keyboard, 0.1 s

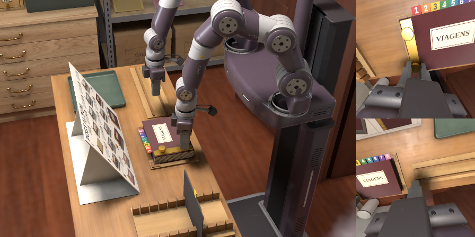R -63 1152 1576, 0 100 0, -27 0 96, 0. L 42 1194 1344, 1 100 0, 11 0 99, 23. Base. Camera 2129, 1 63 78, 100 -2 0

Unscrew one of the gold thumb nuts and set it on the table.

L> x8
